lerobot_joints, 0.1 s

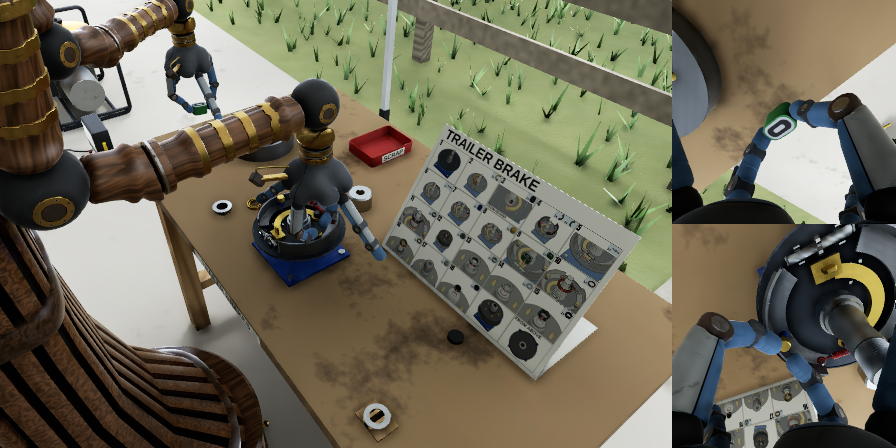R joints 35 -15 -35 106 -8 -93 -20, 441 -170 113, 0 0 -100, 94 33 0, 15, tips 0 -17 163, 146 0 157, 0 18 163, -143 0 160. L joints 17 3 16 88 -1 -90 -33, 483 500 88, 0 0 -100, -100 -1 0, 37, tips 0 22 178, 146 0 157, 0 -34 186, -146 0 157. Torso joints 674. Base. Camera 22 -794 797, 45 60 -66, 81 -59 0
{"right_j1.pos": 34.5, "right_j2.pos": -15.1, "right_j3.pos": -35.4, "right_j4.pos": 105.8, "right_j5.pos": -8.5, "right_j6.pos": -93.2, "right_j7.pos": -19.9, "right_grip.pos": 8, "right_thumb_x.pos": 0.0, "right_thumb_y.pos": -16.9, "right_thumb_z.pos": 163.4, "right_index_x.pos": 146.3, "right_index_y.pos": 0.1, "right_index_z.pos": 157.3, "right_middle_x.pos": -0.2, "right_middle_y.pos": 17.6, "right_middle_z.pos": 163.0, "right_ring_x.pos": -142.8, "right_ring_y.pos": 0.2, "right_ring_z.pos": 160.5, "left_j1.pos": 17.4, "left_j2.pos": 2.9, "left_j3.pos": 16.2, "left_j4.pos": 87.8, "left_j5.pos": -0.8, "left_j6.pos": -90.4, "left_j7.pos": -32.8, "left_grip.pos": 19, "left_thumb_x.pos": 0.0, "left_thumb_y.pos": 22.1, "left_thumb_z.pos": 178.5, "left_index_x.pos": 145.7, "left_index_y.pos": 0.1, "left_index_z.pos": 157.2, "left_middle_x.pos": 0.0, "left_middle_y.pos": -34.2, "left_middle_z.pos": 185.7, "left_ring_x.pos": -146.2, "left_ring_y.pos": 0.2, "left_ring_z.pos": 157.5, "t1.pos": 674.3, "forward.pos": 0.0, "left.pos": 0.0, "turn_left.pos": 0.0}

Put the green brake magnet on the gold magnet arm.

{"right_j1.pos": 34.5, "right_j2.pos": -15.1, "right_j3.pos": -35.4, "right_j4.pos": 105.8, "right_j5.pos": -8.5, "right_j6.pos": -93.1, "right_j7.pos": -19.9, "right_grip.pos": 3, "right_thumb_x.pos": 0.0, "right_thumb_y.pos": -11.1, "right_thumb_z.pos": 163.4, "right_index_x.pos": 146.2, "right_index_y.pos": 0.1, "right_index_z.pos": 157.8, "right_middle_x.pos": -0.2, "right_middle_y.pos": 12.7, "right_middle_z.pos": 163.0, "right_ring_x.pos": -145.3, "right_ring_y.pos": 0.2, "right_ring_z.pos": 158.3, "left_j1.pos": 16.8, "left_j2.pos": 1.0, "left_j3.pos": 15.8, "left_j4.pos": 92.4, "left_j5.pos": 0.0, "left_j6.pos": -93.2, "left_j7.pos": -32.4, "left_grip.pos": 11, "left_thumb_x.pos": 0.0, "left_thumb_y.pos": 14.0, "left_thumb_z.pos": 175.7, "left_index_x.pos": 145.5, "left_index_y.pos": 0.1, "left_index_z.pos": 157.3, "left_middle_x.pos": 0.0, "left_middle_y.pos": -22.8, "left_middle_z.pos": 182.4, "left_ring_x.pos": -145.6, "left_ring_y.pos": 0.2, "left_ring_z.pos": 157.9, "t1.pos": 674.4, "forward.pos": 0.0, "left.pos": -0.1, "turn_left.pos": 0.0}
